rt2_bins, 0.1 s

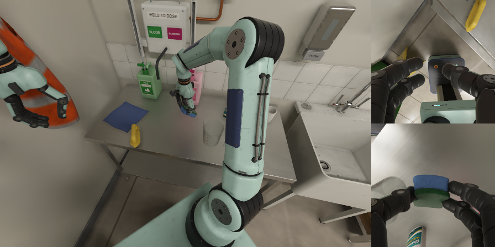R 572 -383 223, 3 -7 -100, 100 -2 3, 43, tips 0 -36 177, 15 32 178, -15 27 178. L 573 150 445, 0 0 -100, 0 -100 0, 29, tips 0 26 177, 15 -25 178, -15 -25 178. Camera 36 -42 817, 55 -35 -76, -54 -84 0

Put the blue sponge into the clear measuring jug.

0 111 120 131 142 128 126 208 128 128 128 128 128 128 128 128 128 128 128 128 128 128 128 207 128 128 128 128 128 128 128 128 128
